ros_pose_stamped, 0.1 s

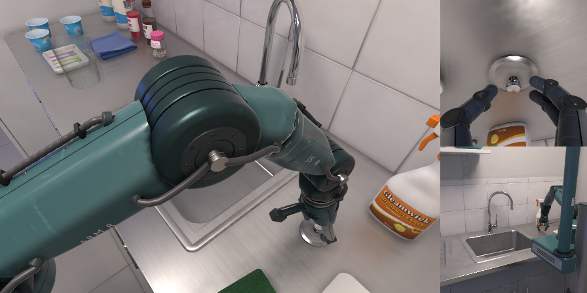R 602 -231 946, 24 -10 -97, 40 92 0, 35, tips 0 -25 123, 10 24 123, -10 24 123. Camera 272 -313 1460, 44 53 -72, 78 -63 1
pose: {position: {x: 0.6020, y: -0.2308, z: 0.9463}, orientation: {x: 0.201, y: 0.971, z: -0.025, w: 0.129}}
gripper: {position: 0.0354}
thumb: {thumb_x: 0.0000, thumb_y: -0.0255, thumb_z: 0.1225}
index: {index_x: 0.0097, index_y: 0.0243, index_z: 0.1234}
middle: {middle_x: -0.0097, middle_y: 0.0243, middle_z: 0.1234}

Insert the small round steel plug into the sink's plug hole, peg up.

pose: {position: {x: 0.6041, y: -0.2322, z: 0.9396}, orientation: {x: 0.201, y: 0.971, z: -0.025, w: 0.129}}
gripper: {position: 0.0360}
thumb: {thumb_x: 0.0000, thumb_y: -0.0258, thumb_z: 0.1226}
index: {index_x: 0.0097, index_y: 0.0247, index_z: 0.1234}
middle: {middle_x: -0.0097, middle_y: 0.0247, middle_z: 0.1234}
